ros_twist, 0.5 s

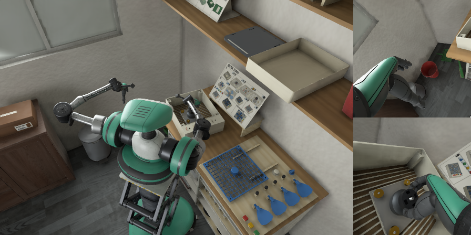R 667 22 858, 0 1 -100, 99 -10 0, 49, tips 15 11 124, 24 75 125, 6 75 125, -10 42 56, -22 41 51. L 365 405 1096, 0 0 -100, -91 -42 0, 96, tips 15 12 123, 21 -106 124, 4 -106 125, -13 -107 122, -28 -104 102. Base. Camera -603 -473 2271, 60 30 -74, 44 -90 -1

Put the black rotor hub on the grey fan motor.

right_twist: {linear: {x: 0.000, y: 0.000, z: -0.018}, angular: {x: 0.00, y: 0.00, z: 0.00}}
right_gripper: {position: 0.035}
right_thumb: {thumb_x: 0.000, thumb_y: 0.000, thumb_z: 0.000}
right_index: {index_x: 0.000, index_y: 0.000, index_z: 0.000}
right_middle: {middle_x: 0.000, middle_y: 0.000, middle_z: 0.000}
right_ring: {ring_x: 0.000, ring_y: 0.000, ring_z: 0.000}
right_little: {little_x: 0.000, little_y: 0.000, little_z: 0.000}
left_twist: {linear: {x: 0.000, y: 0.000, z: 0.000}, angular: {x: 0.00, y: 0.00, z: 0.00}}
left_gripper: {position: 0.096}
left_thumb: {thumb_x: 0.000, thumb_y: 0.000, thumb_z: 0.000}
left_index: {index_x: 0.000, index_y: 0.000, index_z: 0.000}
left_middle: {middle_x: 0.000, middle_y: 0.000, middle_z: 0.000}
left_ring: {ring_x: 0.000, ring_y: 0.000, ring_z: 0.000}
left_little: {little_x: 0.000, little_y: 0.000, little_z: 0.000}
cmd_vel: {linear: {x: 0.000, y: 0.000}, angular: {z: 0.000}}
